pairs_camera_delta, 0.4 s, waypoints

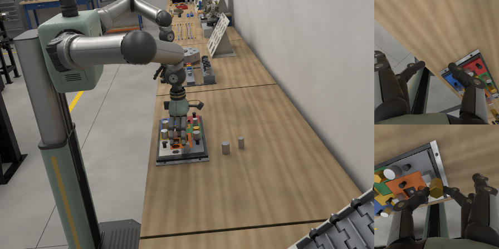R -19 32 1461, 10 90 42, -21 43 -88, 21, tips 0 -20 144, 23 78 145, 0 18 146, -23 78 145. L -77 -219 1916, 9 90 43, 75 22 -62, 48, tips 0 34 145, 23 -101 131, 0 -32 146, -23 -102 129. Base. Camera 772, -9 -90 -42

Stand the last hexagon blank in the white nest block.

R: position x=-28 y=+4 z=+25 rotation rx=-0.9 ry=-10.1 rz=-4.4 grip=-15 thumb thumb_x=+0 thumb_y=+19 thumb_z=-8 index index_x=+0 index_y=+0 index_z=+0 middle middle_x=+0 middle_y=-29 middle_z=-14 ring ring_x=+0 ring_y=+1 ring_z=+0 | L: position x=+0 y=+0 z=+0 grip=+1 thumb thumb_x=+0 thumb_y=+0 thumb_z=+0 index index_x=+0 index_y=-3 index_z=-3 middle middle_x=+0 middle_y=+0 middle_z=+0 ring ring_x=+0 ring_y=+0 ring_z=+0
